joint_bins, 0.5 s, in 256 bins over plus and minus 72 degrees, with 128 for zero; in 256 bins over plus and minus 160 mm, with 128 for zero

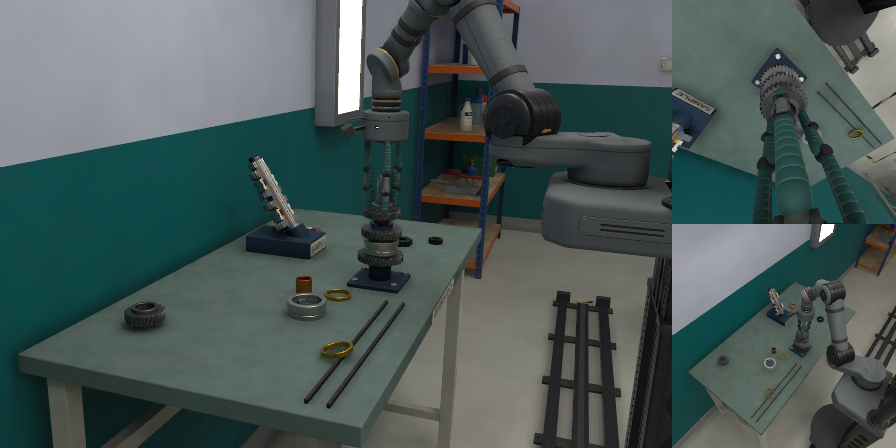R joints -14 43 27 112 -12 47 54, 510 -129 192, 0 0 -100, -100 9 0, 46. Torso joints 805. Base. Camera 116 1285 516, 32 -91 -25, -94 -34 2

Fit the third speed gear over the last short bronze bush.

127 129 132 129 130 122 130 116 128 128 128 128
